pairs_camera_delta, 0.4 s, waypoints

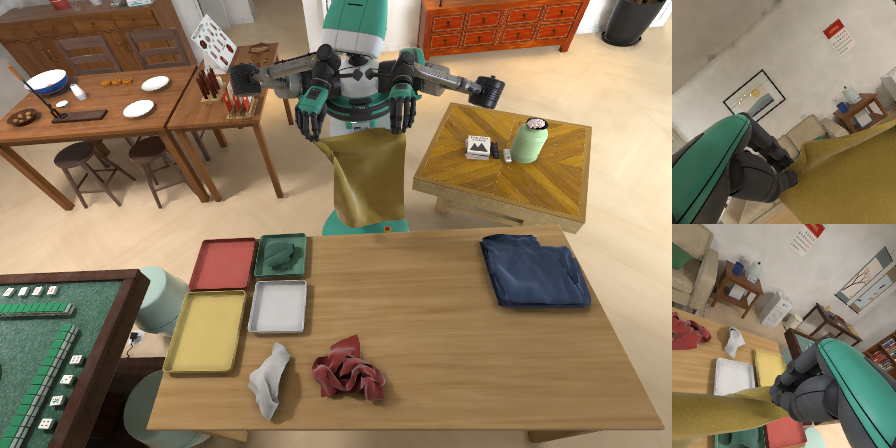R -62 -261 970, -3 78 62, -47 54 -70, 0, tips 16 44 124, 22 48 125, 4 52 127, -13 47 122, -28 49 110. L 172 -280 958, -2 97 24, 17 -23 96, 2, tips 15 -38 125, 18 -55 127, 4 -55 127, -13 -47 122, -28 -49 109. Base. Camera 1108, -9 -61 -79

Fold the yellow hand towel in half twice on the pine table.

R: position x=-4 y=-21 z=+30 rotation rx=-3.4 ry=-2.4 rz=-0.3 thumb thumb_x=+2 thumb_y=+21 thumb_z=-9 index index_x=-2 index_y=-10 index_z=-5 middle middle_x=+1 middle_y=-10 middle_z=-5 ring ring_x=+0 ring_y=+1 ring_z=+0 little little_x=+0 little_y=+0 little_z=+0 | L: position x=+6 y=-18 z=+26 rotation rx=+5.4 ry=+0.5 rz=-1.0 grip=-2 thumb thumb_x=+3 thumb_y=-26 thumb_z=-11 index index_x=+1 index_y=+19 index_z=-8 middle middle_x=+0 middle_y=+8 middle_z=-4 ring ring_x=+0 ring_y=+0 ring_z=+0 little little_x=+0 little_y=-1 little_z=+0 | base forward=+0 left=+0 turn_left=+0.0
